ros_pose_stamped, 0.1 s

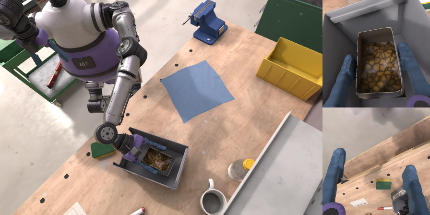R 375 31 270, 0 0 -100, 0 100 0, 100. L 744 393 88, 34 74 -59, 91 -42 0, 72. Camera 896 475 783, -46 -7 -89, 6 99 -11
right_pose: {position: {x: 0.3754, y: 0.0310, z: 0.2705}, orientation: {x: 0.000, y: -1.000, z: -0.001, w: 0.000}}
right_gripper: {position: 0.1000}
left_pose: {position: {x: 0.7440, y: 0.3930, z: 0.0878}, orientation: {x: -0.750, y: -0.480, z: -0.382, w: 0.246}}
left_gripper: {position: 0.0723}

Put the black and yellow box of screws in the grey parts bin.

right_pose: {position: {x: 0.3748, y: 0.0307, z: 0.2707}, orientation: {x: 0.000, y: -1.000, z: -0.001, w: 0.000}}
left_pose: {position: {x: 0.7440, y: 0.3929, z: 0.0748}, orientation: {x: -0.750, y: -0.480, z: -0.383, w: 0.246}}
left_gripper: {position: 0.0637}
